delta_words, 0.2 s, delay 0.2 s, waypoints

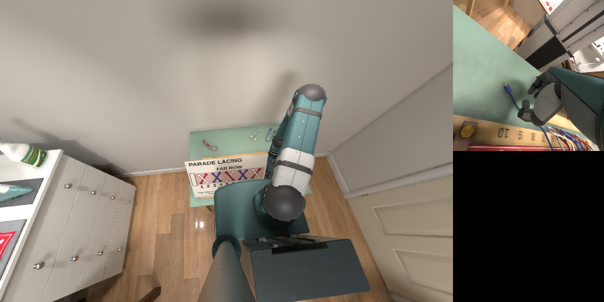R 264 935 324, -10 99 2, -22 0 -98, 8, tips 18 30 107, 18 64 108, 6 43 74. Base. Head -6 63. Camera 965, 0 89 45, 100 0 0

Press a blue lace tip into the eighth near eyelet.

R right 20 down 10 near 4 cw 4 open 4t500497500i500502500m500500500 B500500500
